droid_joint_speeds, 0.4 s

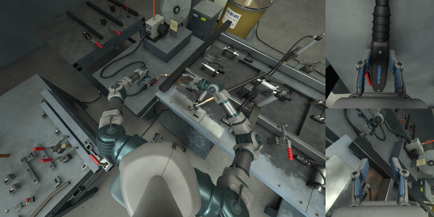R joints 71 22 -66 91 -92 43 -75, 568 114 339, 20 87 -45, 68 21 70, 50. L joints 61 42 -69 46 74 -70 -18, 576 456 18, 1 0 -100, 35 94 0, 36. Torso joints 279. Base. Camera 101 29 952, 33 17 -93, 47 -88 0

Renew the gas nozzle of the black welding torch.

[0.00, -0.02, -0.01, -0.02, -0.01, -0.01, 0.00, 0.48, 0.01, 0.10, 0.04, 0.16, 0.04, -0.08, 0.02, 1.00, 0.000, 0.000, 0.000, 0.000]
